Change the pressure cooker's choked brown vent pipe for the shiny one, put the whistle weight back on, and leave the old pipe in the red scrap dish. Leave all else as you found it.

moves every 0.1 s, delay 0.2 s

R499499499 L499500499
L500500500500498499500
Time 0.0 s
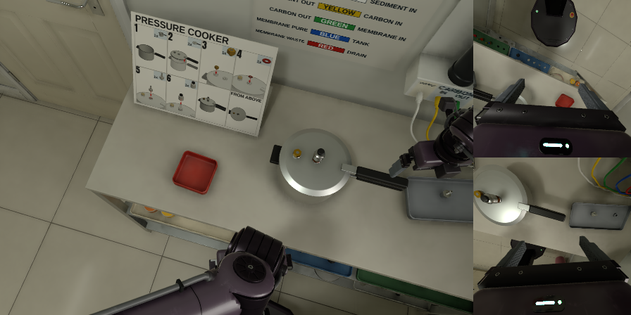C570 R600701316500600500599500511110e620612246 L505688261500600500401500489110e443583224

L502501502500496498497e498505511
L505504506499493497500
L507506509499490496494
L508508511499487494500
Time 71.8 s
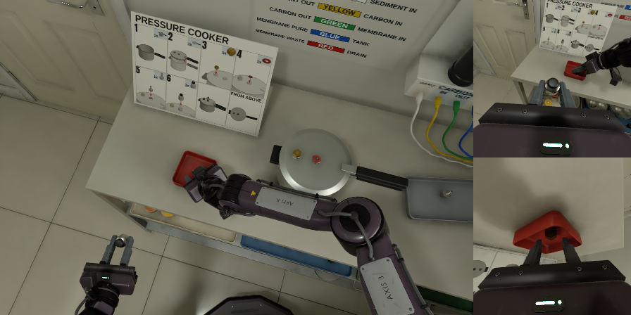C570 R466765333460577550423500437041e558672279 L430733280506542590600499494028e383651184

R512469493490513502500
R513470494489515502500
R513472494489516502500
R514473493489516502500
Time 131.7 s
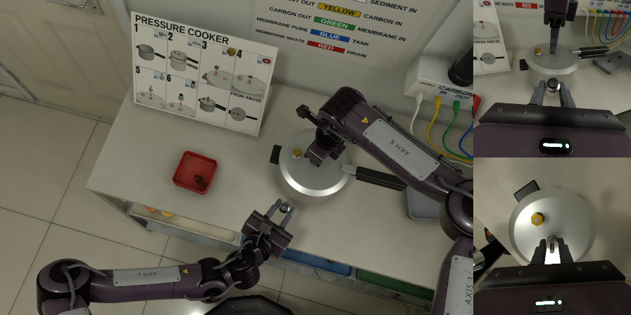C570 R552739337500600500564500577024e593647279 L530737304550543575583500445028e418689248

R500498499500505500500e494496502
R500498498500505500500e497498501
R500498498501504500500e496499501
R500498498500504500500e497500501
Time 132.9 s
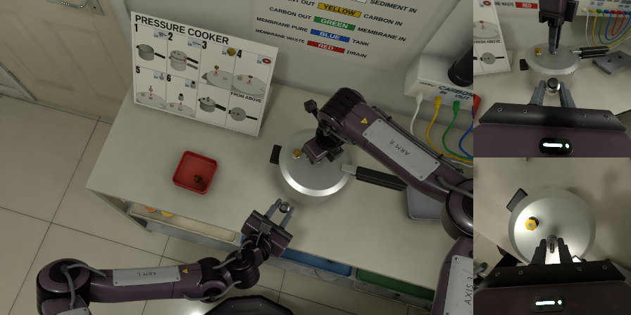C570 R552738337500600500584500554023e593646279 L530737304550543575583499445028e418689248

R500499498500511500500
R500499498500510500500
R500498498500511500500e497501501
R500498498500512500500
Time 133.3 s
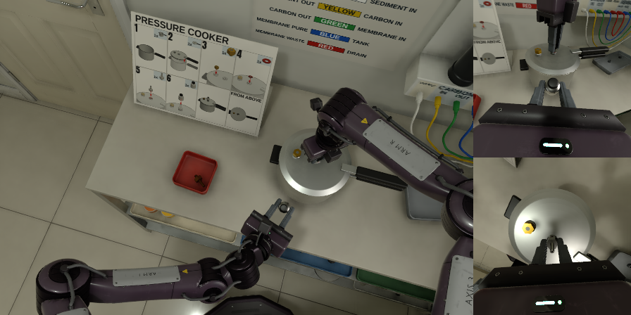C570 R552738337500600500592500539021e593646279 L530737304550543575583499445028e418689248

R499498498500511500500
R499498499500507500500
hold
R500499498500499500500
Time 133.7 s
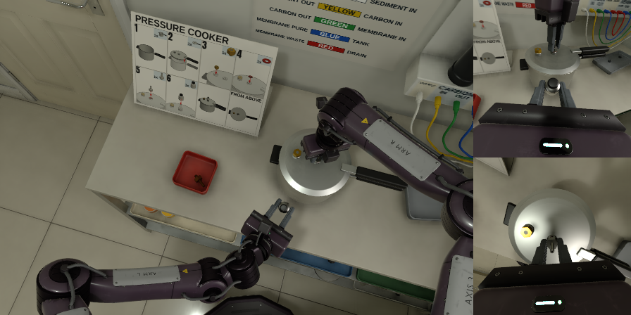C570 R552738337500600500597500525021e593646279 L530737304550543575583499445028e418689248

hold
hold
R500499498500500500500
hold
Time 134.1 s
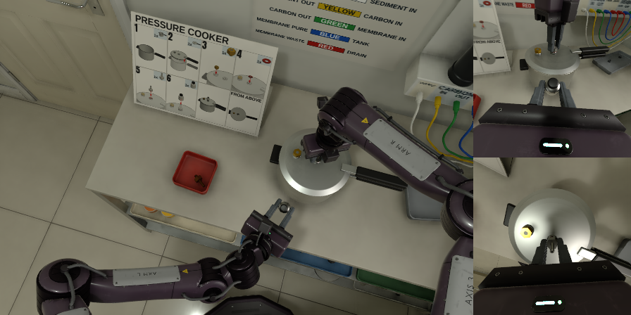C570 R552738337500600500597500525021e593646279 L530737304550543575583499445028e418689248

hold
R500499498500501500500
R500499498500502500500
R500499498500503500500
R499499498500504500500
R500499498500500500500
hold
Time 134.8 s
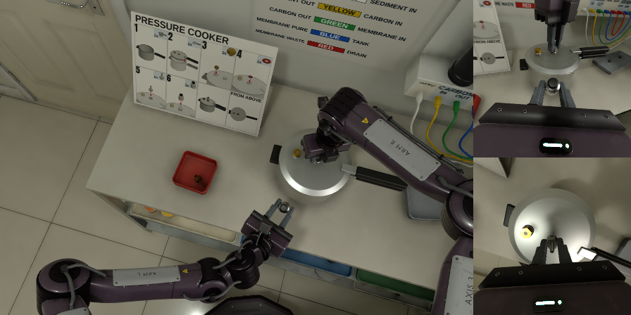C570 R552738337500600500597500523021e593646279 L530737304550543575583499445028e418689248

hold
hold
hold
R500499498500500500520
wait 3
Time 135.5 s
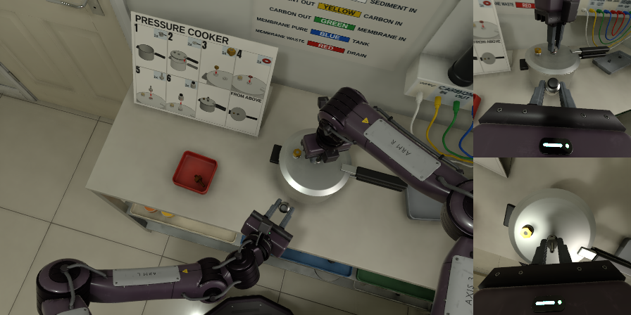C570 R552738337500600500597501524021e593646279 L530737304550543575583499445028e418689248

R499499499
hold
hold
hold
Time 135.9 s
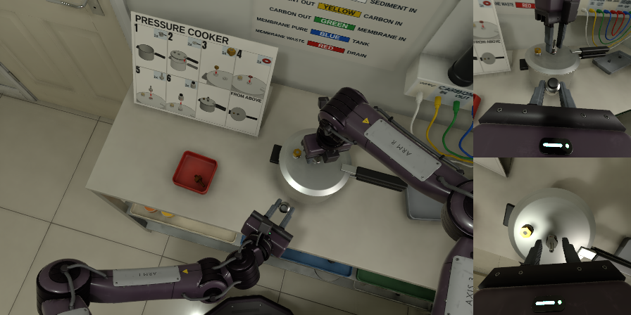C570 R552738337500600500597501524041e593646279 L530737304550543575583499445028e418689248

R500494499
R500488499e495490501
R500481498e496484500
R500476498e496481499
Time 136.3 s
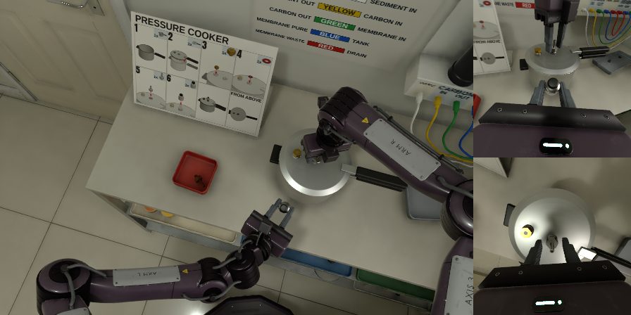C570 R552737337500600500597501524041e593644279 L530737304550543575583499445028e418689248

R501473498e496480498
R502471499e497481497
R507474497500501500500e501484496
R513480495500502500500e505485494
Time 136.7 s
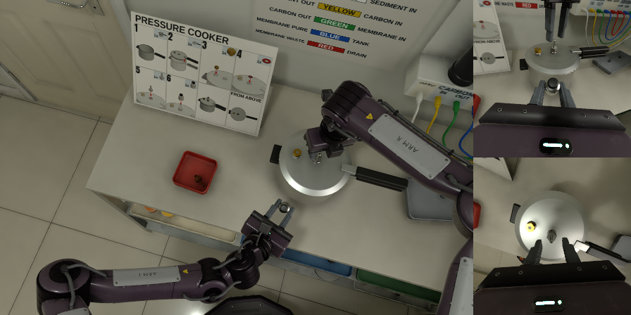C570 R552727337500600500597501524041e593635277 L530737304550543575583499445028e418689248

R520487493500503500500e510490493
R525492492500504500500
R529495491500505500500
R531496490500505500503
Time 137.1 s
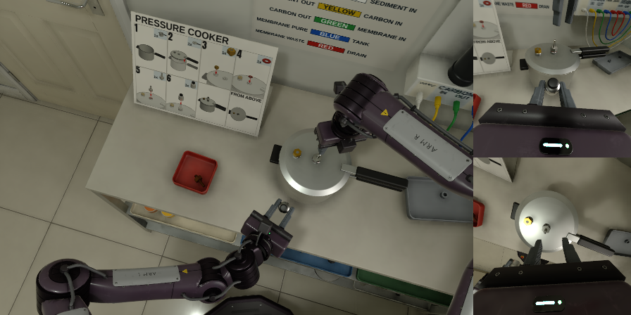C570 R559719335499600500598501520041e599630273 L530737304550543575583499445028e418689248

R531496490500504499500
R531497491500504499500
R530496492500505500500 L501498501499500500500
R531496491500505500500e514499489 L503496504498500501500
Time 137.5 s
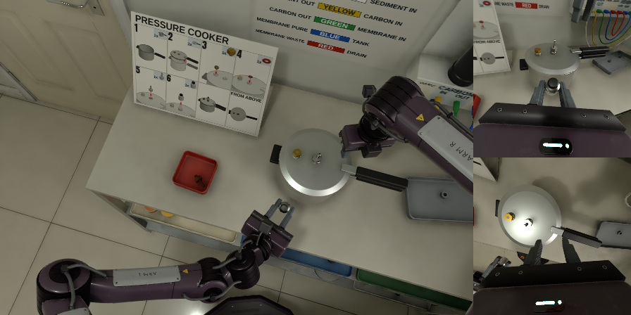C570 R573718332500600500599500513041e609630268 L530737304550543575583500445028e418689248

R532497491500505500500e513498489 L506493508498500502500
R531496491500505500500 L508491512497500503500
R531496491500505499500 L510489515495500504500
R530495491500504499500 L510488516494500504500
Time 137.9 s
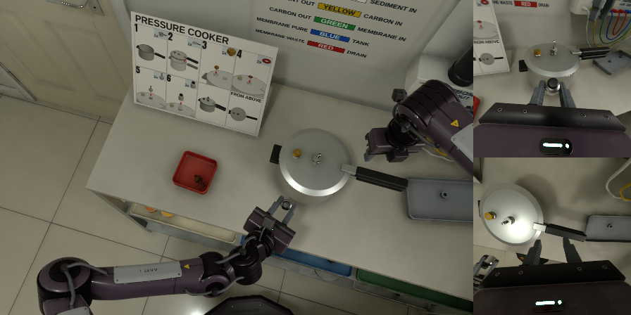C570 R588716329499600500600501506044e617630262 L532735307549546574583500445028e420688250

R527495492500504500500 L510488516494500504500
R523495492500504500500 L511488515495500504500
R517496494 L512488516495500504500
R511498495500502500500 L513488516494500504500
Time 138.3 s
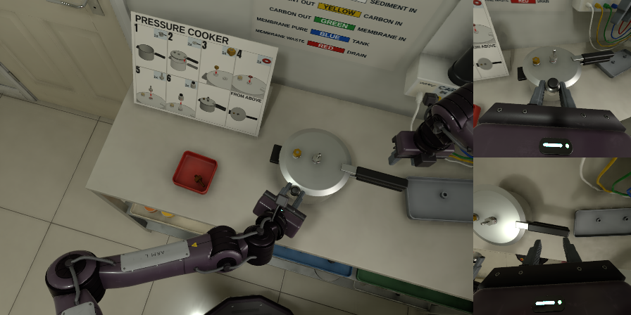C570 R601715327499600500600501499044e623631256 L537730315546555570584500445028e426689253

R505499496 L512490516494500504500
L510492517495500504500
L510494517496500503500
L511496517496500502500
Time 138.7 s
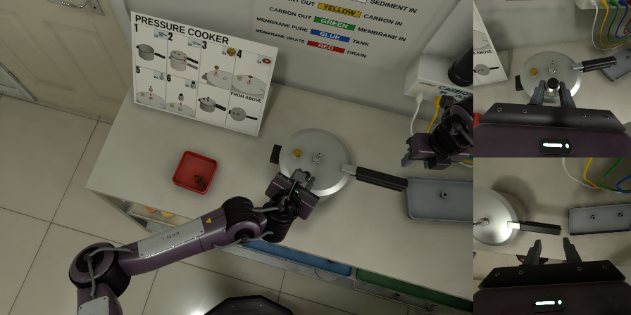C570 R605714325499600500600501497044e624632255 L543726323542563565584500445028e437689258

L512499518497500502500
L512500518497500503500
L511501517497500502500
L510503514
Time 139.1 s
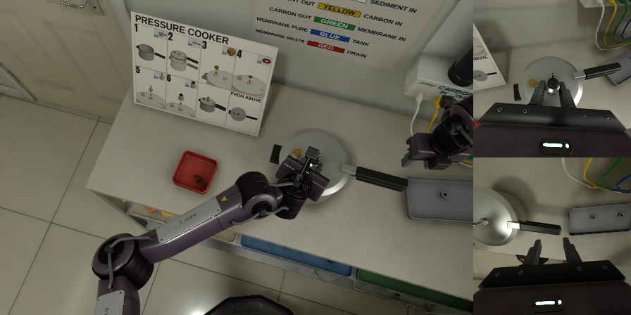C570 R605714325499600500600501497044e624632255 L548725331540569561584500445028e448686262

L507503510
L503502505500500500500
L500501501
hold
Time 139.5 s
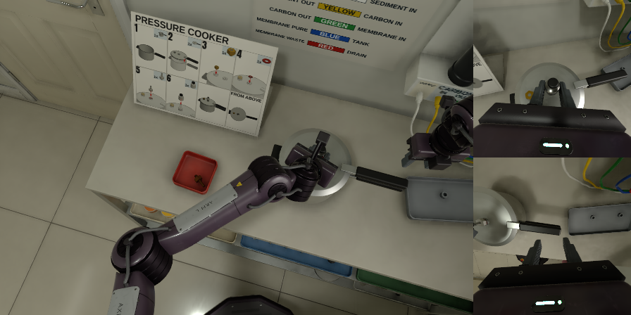C570 R605714325499600500600501496044e624631255 L552727338539571559584500445028e454684263

hold
L500500499
L500501499
L500501499
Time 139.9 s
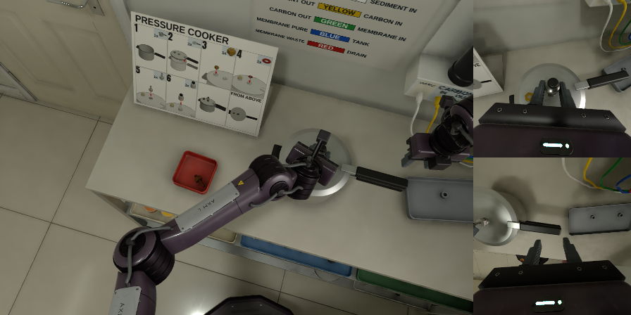C570 R605714325499600500600501497044e624631255 L552728338539571559584500445028e455684263

L500501499
hold
hold
hold
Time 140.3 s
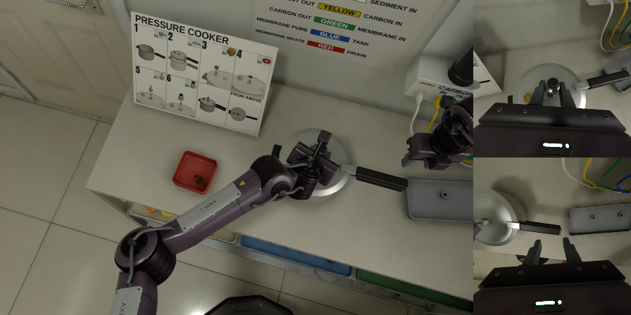C570 R605714325499600500600501497044e624632255 L553729338539571559584500445028e455684263

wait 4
L498499498
L498500498
hold
hold
hold
L499499499
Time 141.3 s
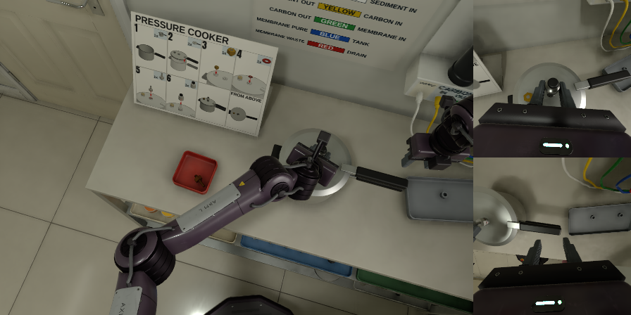C570 R605714325499600500600501497044e624631255 L553729338539571559584500445028e455685263

hold
L499500498
L499501498
hold
L498501499
L498502499
hold
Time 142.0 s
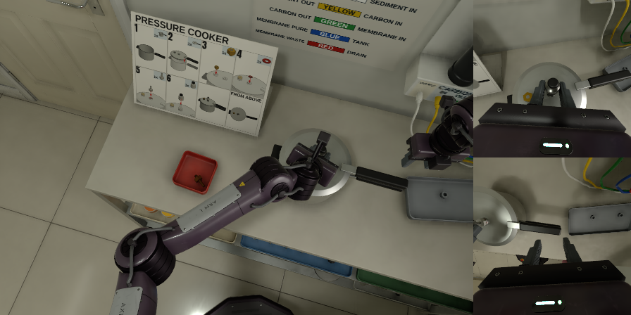C570 R605714325499600500600501497044e624631255 L553730338539571559584500445028e455685263

L499501498
L499502498
L499502498
L499502499
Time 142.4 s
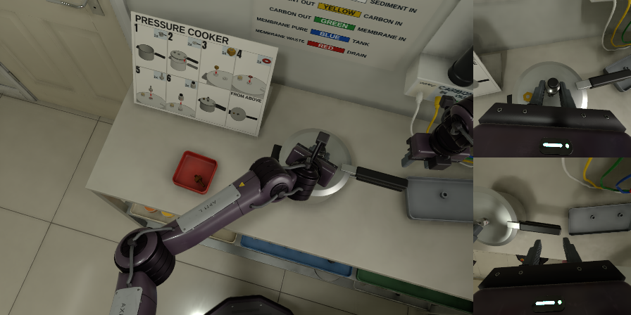C570 R605714325499600500600501497044e624632255 L552731338539571559584500445028e455685263

L499502499
L500502498
L499502498
L499501499
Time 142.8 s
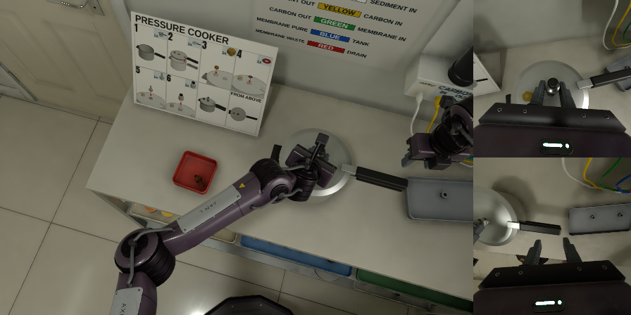C570 R605714325499600500600501497044e624631255 L552732338539571559584500445028e455685263

L499500499
L499500498
hold
L498500499
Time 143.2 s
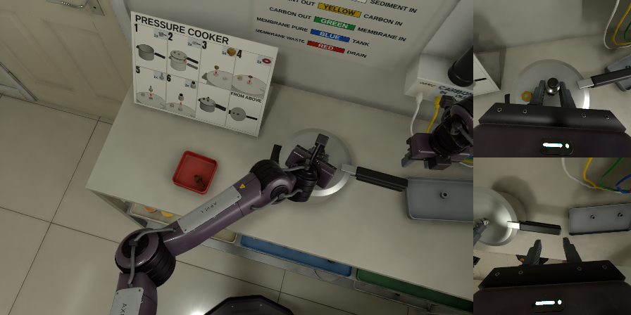C570 R605714325499600500600501497044e624631255 L553734338539571559584500445028e455686263

hold
L499500499
hold
L499500498
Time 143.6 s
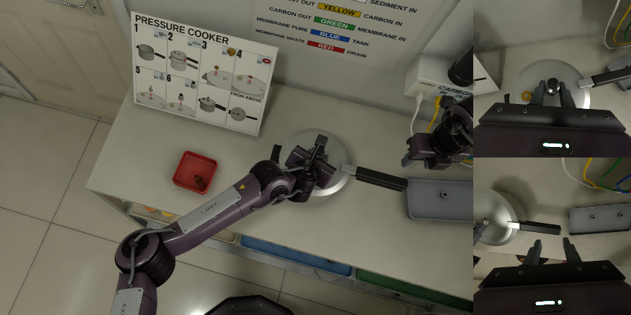C570 R605714325499600500600501497044e624631255 L553734338539571559584500445028e455686263

L498501498
hold
L499502498
hold
L499499499500500500500
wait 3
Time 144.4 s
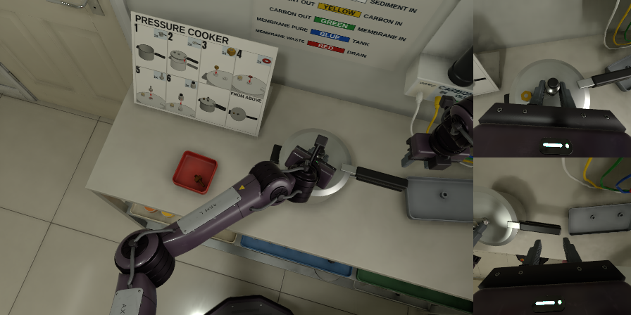C570 R605714325499600500600501497044e624632255 L553734338539571559584500445028e455686263

hold
hold
L499499498500500500524
hold
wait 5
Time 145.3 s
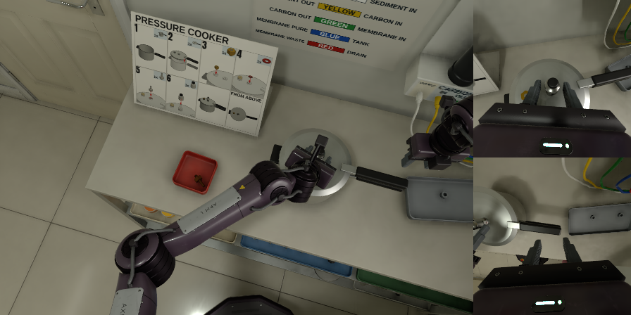C570 R605714325499600500600501497044e624632255 L553734338539571559584500445052e455686262

hold
L497495496
L494491493
L491486489500500500503
L489483486
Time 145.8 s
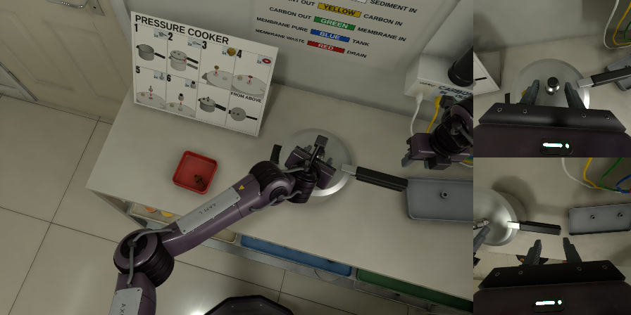C570 R605714325499600500600501497044e624631255 L552732337539571559584500445052e453686262

L488481483
L486480481500500500504
L486478480
L486478479
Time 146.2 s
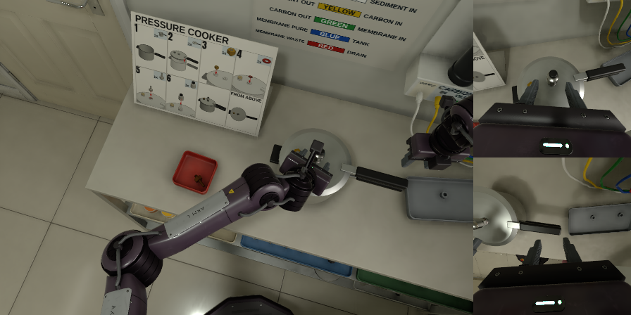C570 R605714325499600500600501497044e624631255 L547724330539571559584500445056e447686261

L486480479
L486481479
L485481479
L484480479500500500503
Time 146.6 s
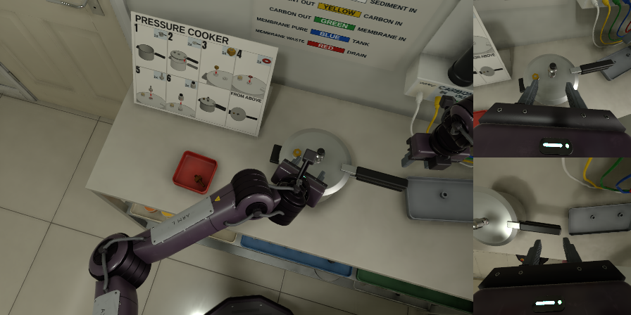C570 R605714325499600500600501497044e624632255 L541716321539571559584500445056e442687260

L484481479
L484482479499500501504e495494503
L486484481e493485507
L488486483500500500500e491481507
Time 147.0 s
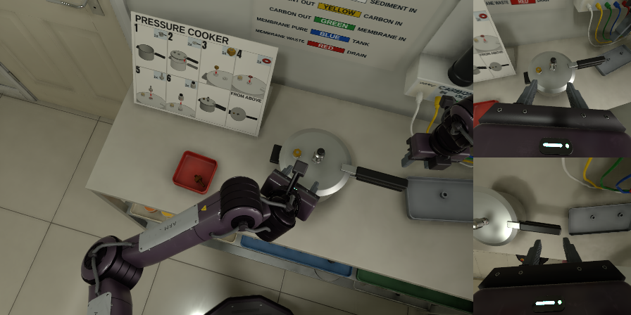C570 R605714325499600500600501497044e624632255 L534707312539571559583500445060e439687260

L491489486e493484505
L493492490e495488504
L496496495e498492502
L498499497
